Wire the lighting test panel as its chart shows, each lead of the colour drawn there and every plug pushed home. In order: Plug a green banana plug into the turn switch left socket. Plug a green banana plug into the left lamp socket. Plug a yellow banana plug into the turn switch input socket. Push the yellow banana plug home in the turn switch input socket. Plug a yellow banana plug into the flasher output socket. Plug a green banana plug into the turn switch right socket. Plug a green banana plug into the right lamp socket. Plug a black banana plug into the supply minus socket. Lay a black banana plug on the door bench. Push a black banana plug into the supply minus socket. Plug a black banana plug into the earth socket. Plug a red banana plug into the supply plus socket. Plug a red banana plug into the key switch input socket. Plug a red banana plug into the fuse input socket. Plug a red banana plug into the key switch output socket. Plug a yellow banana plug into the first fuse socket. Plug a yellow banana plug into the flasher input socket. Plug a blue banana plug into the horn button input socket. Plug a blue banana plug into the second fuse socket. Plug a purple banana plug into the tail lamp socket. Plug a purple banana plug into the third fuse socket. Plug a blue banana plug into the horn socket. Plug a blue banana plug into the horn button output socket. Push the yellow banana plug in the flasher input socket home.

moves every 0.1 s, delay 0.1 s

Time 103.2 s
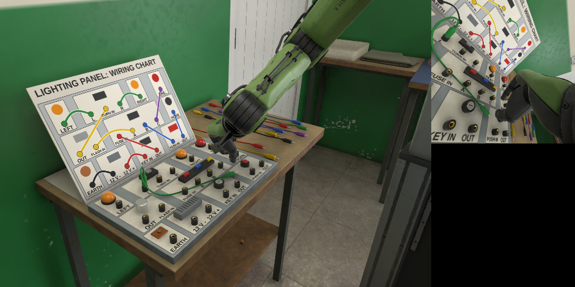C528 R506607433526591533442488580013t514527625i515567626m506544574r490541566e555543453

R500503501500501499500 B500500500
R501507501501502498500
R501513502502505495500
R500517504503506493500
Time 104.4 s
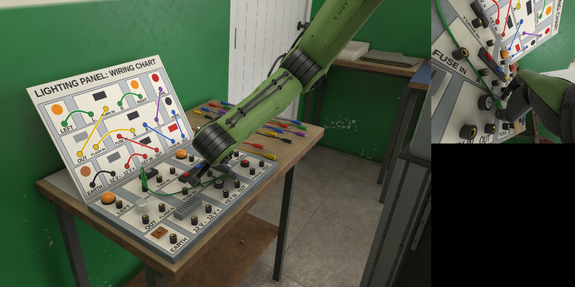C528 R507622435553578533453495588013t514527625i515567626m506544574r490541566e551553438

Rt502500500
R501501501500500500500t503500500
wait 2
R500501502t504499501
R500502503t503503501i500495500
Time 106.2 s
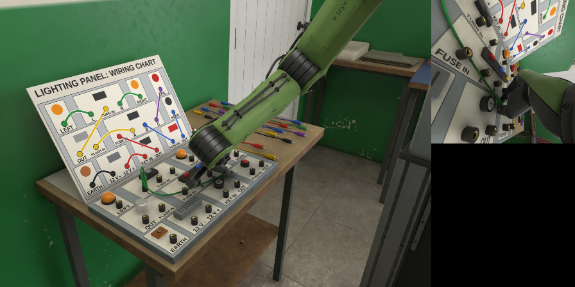C528 R507622436555576533452496588000t514536624i516557626m506544572r490541563e550553437

R498489498498492501500t502512496i502485495m501500497
R498488498498491501500t503513496m500500497r500500497
R498487498498491501500i501485494m500500497
R499488498498492501500m500500497r500501497
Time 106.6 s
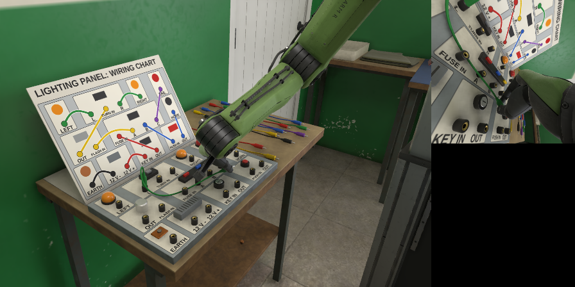C528 R506618435549579537442498581001t514535624i516558627m506544568r490541560e551551441

R499491499498494501500
R499495499499496501500m500500497r500501498
hold
Rt502514495m500501498r500501499
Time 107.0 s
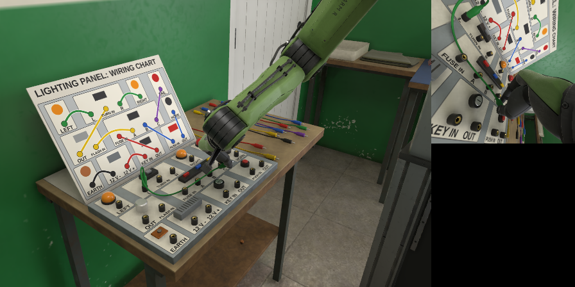C528 R505614434545580539435499576001t515535624i516557626m507544565r490542557e552549445

R500500500
hold
hold
R497496499500498501500
R493490499500497503500
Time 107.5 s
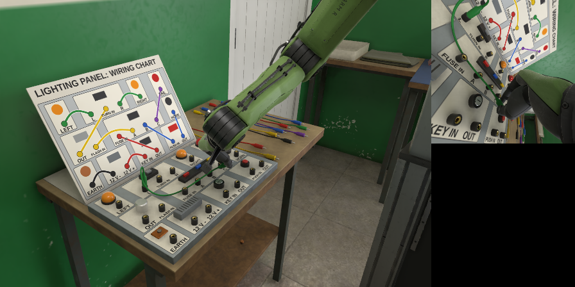C528 R505615434545580539435499576001t514535624i516557626m507545563r490543556e552549446

R487483498499495506500
R481477497498492509500
R476471495498489511500
R472468493497488512500
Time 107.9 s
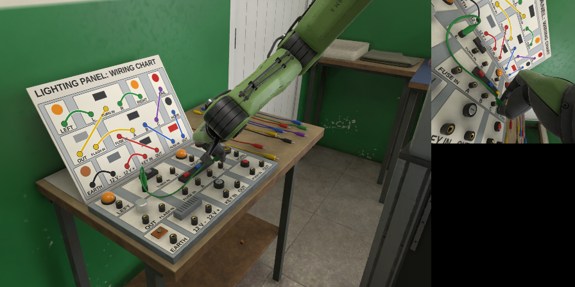C528 R499608433535584541430495571001t514535624i516557626m507545563r490543556e550544450

R470468491497487512500
R470469489497486512500
R470472488497486511500
R469474486496486511500
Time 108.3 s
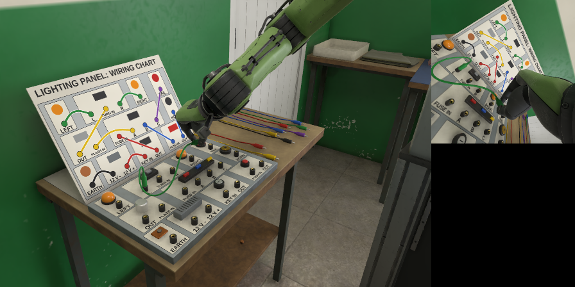C528 R486594429511590542419484557001t514535624i516557626m507545563r490543556e542534457

R467477485495485511500
R465481484494485510500
R464487483492486509500
R464492482490487508500t502516495i503484495
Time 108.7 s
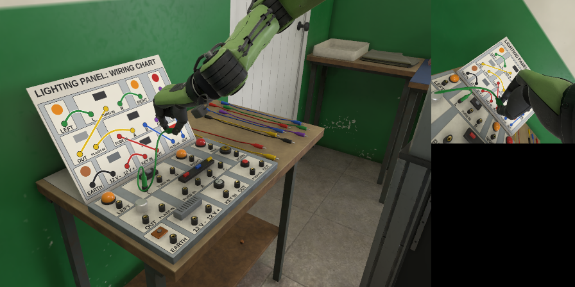C528 R470584422489593535412474540001t514535624i516557626m507545563r490543556e534523460

R465497482488487507500t501519493i503482493
R467500483487488506500t502521492i504479491
R470503485485490504500t503523491i504476489
R472506487484492503500t504526489i505473487
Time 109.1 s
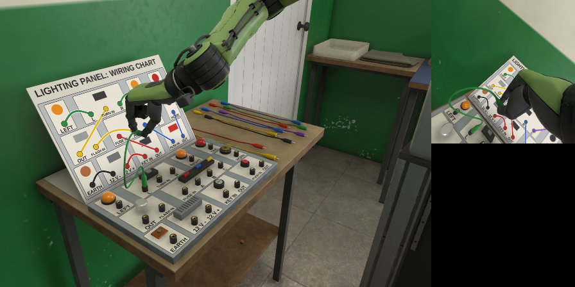C528 R455582413474595517409470527001t513536624i516557626m507545563r490543556e529516461

R476508489483493502500t505529487i506471486
R480510490483494501500m500500499
R485512492483495500500
R488515493482495499500t507527488
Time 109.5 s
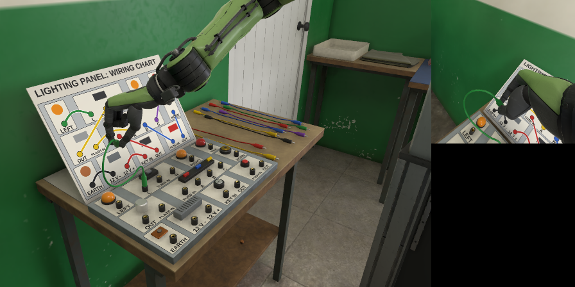C528 R445585407470595491407473524000t512536624i516557626m507545563r490543556e528516460

R491516495481496499500
R493517496481497498500
R496518497481498498500t506524490i505474488
R498519498482498498500t506521492i504478490
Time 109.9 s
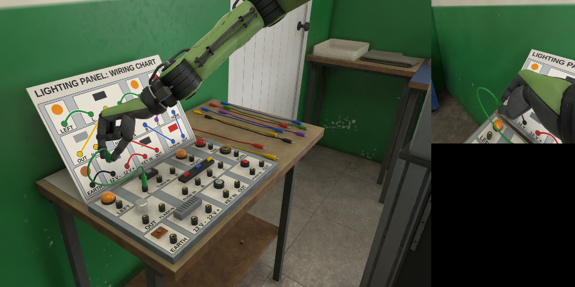C528 R441592404474589464405482524000t512536624i516557626m507545562r490543556e531521459

R500518500482498498500t505514496i503485495r499501499
R502518501482499498500t505513496i502486495
R504517501482500498500
R505515500484500498500
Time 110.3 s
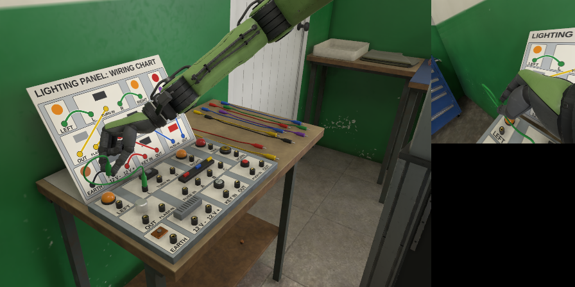C528 R441599403477577440404491526001t514536624i517557626m507545562r489544556e535529456

R505512500487500499500
R504509499490500499500
R503506500493501499500
R502504500496501500500
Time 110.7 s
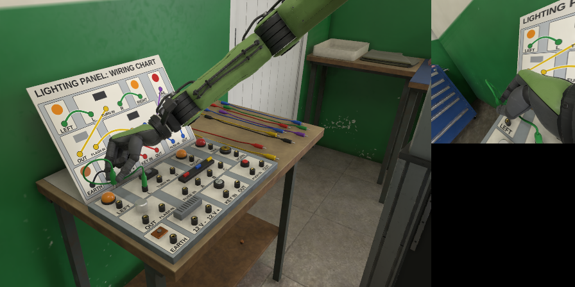C528 R444603403479564426404499527001t515535624i516557626m507545562r489544555e537536452

hold
R501501500500500500500
hold
hold
hold
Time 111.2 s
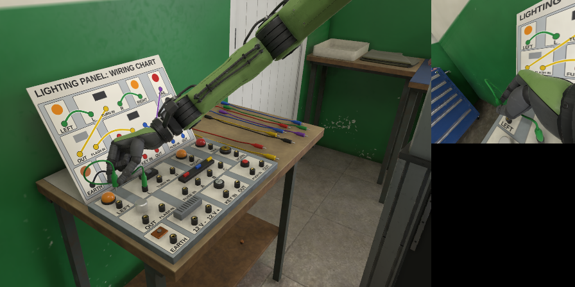C528 R444604403478561424404500527001t515535624i516557626m507545562r489544555e538537451

hold
R501502500
R501504500500501500500
R501508499500502500500
R500510499500503499500
R500511499500503499500
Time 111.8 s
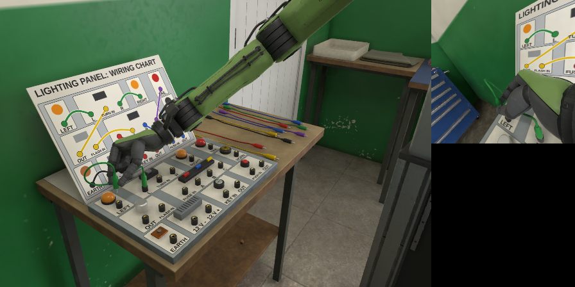C528 R444606403478561424404500529001t515535624i516557626m507545562r489544555e538539449

R500510500500503499500t501514496
R501508501t501513496i502484494
R500504500500501500500
R500502500
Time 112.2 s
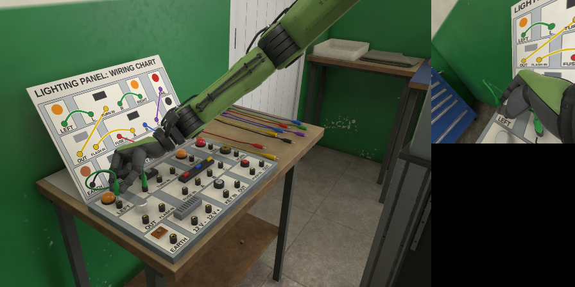C528 R444611403475561425405501532001t515535624i516557626m507545562r489544555e539542447

hold
hold
hold
hold
R501500500
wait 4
R500501499500501499500
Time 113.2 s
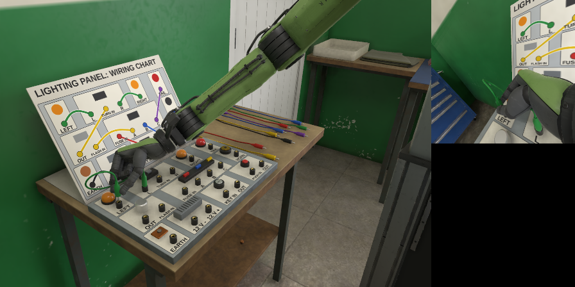C528 R444611403475561425405501533001t515535624i516557626m507545562r489544555e539542446

R500502499
R500503499500502499500
R500504499499502499500
R500505499
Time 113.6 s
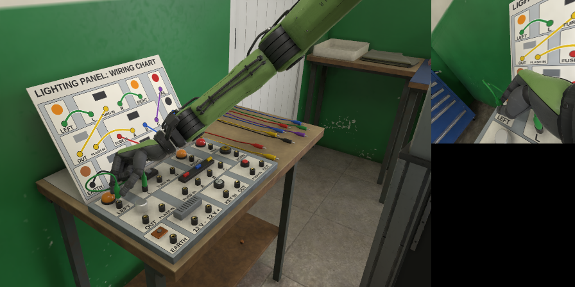C528 R444612403474562426406503535001t515535624i516557626m507545562r489544555e539543446

R500506500500501500500
R501506500
R501506500500501500500t502517494i503481493
R501507500t502520493i504478491
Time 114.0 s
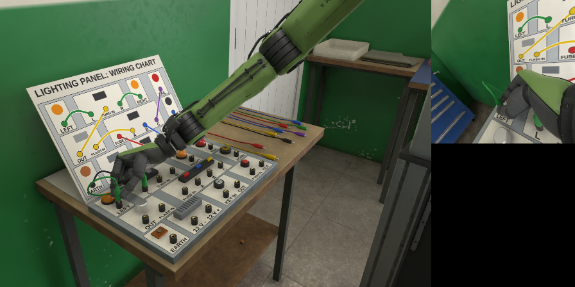C528 R444614403473561426407503536001t515535624i516557626m507545562r489544555e539544444

R501508500t503522491i505476489
R501508500500501499500t503525490i505473488
R501509500501502499500t503528488i506471486
R501509500t503529487i506470485
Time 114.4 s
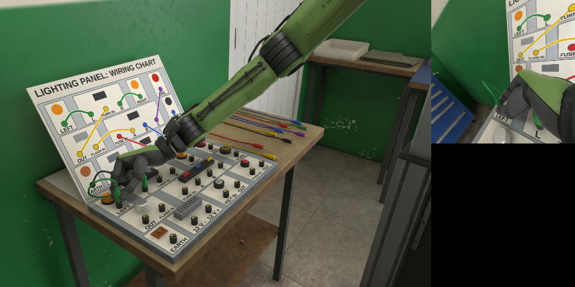C528 R444615403472561425407503537000t516535624i516556626m507545562r489544555e539545442

R501507499
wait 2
R501505499
R501504499
R501502499500500499500
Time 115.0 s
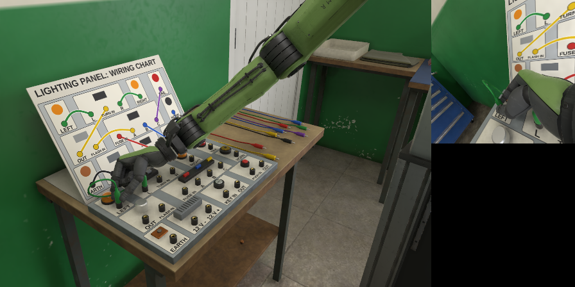C528 R444616403472561426407503537000t516536624i516556626m507545562r489544555e539546441

R501500499
R501499499500499500500
R501498499
hold
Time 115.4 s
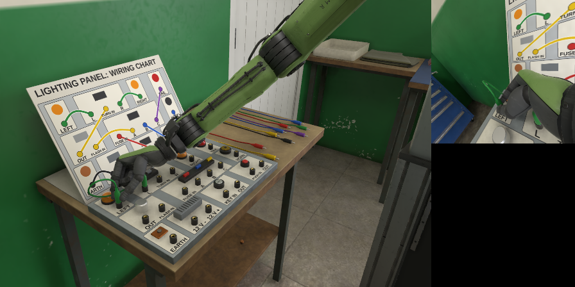C528 R444616403473561426407503537000t515536624i516556626m507545562r489544555e539545442

hold
Rt504528488
Rt503521492i504478490m500500502r501499503
Rt501506498i501494497m500499507r501499505
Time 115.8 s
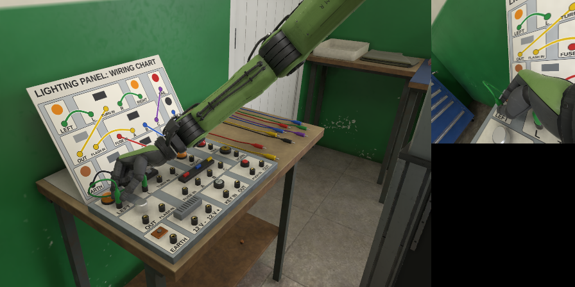C528 R444616403473561426407503537000t514536624i516556626m507545562r489544555e539545442

Rt501495500i499506499m500499507r501497508
Rt501493500i499507499m499499509r500499506
Rt501493500i499507499r500499505
Rt500496500m500499504r500499503
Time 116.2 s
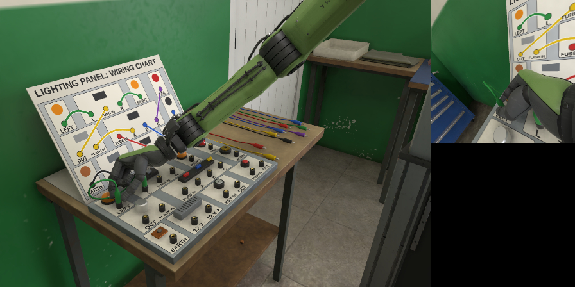C528 R444615403473561426407503536007t515531624i515562625m506544571r490541563e540545442

Rt500499500i500501500m500500502
Rt500501500
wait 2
R500498500
R500491500e500491500
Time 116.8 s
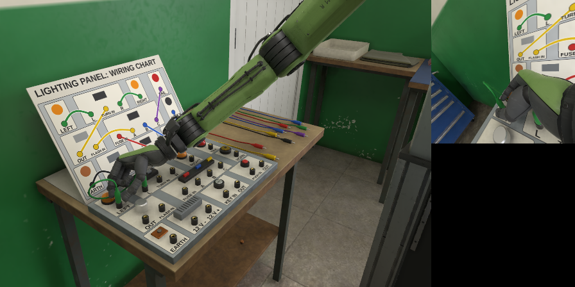C528 R444615403473561426407503537010t515529624i515565625m506544574r490540566e540545443

R500483500e500482500
R501478500e500478501
R502478500e501479501
R501482500e500482498
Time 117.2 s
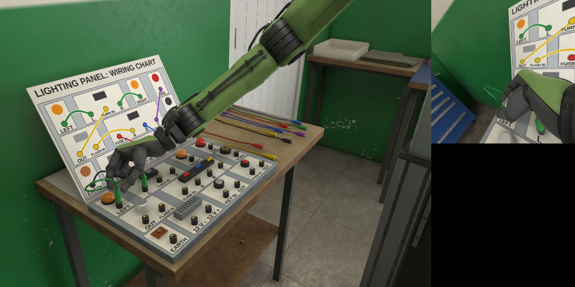C528 R444608403473561426407503536010t515529624i515565625m506544574r490540566e540539443

R500491500
hold
hold
hold
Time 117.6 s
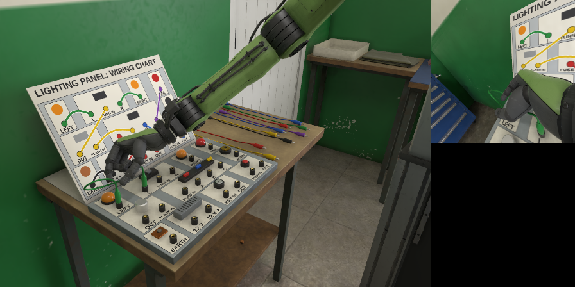C528 R444604403473561426407503537010t515529624i515565625m506544574r490540566e540534442

hold
R500498499502500500500
R500497499505499500500
R499495498509499500500
